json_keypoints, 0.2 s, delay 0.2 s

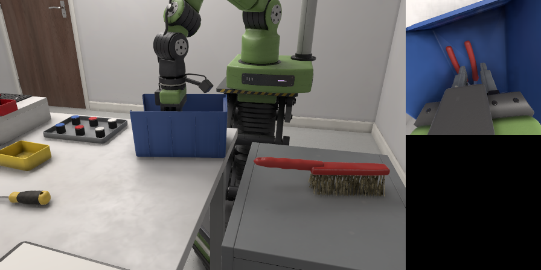R 455 -170 44, 0 1 -100, -99 -13 0, 30. Camera 1198 106 380, -88 -24 -40, -26 97 -1
{"arm": {"points": [454.5, -170.4, 164.5, 479.8, -166.3, 44.6, 429.7, -172.7, 44.4]}}

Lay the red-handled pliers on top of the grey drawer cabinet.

{"arm": {"points": [454.3, -171.4, 137.5, 479.5, -168.4, 17.5, 429.4, -174.8, 17.5]}}
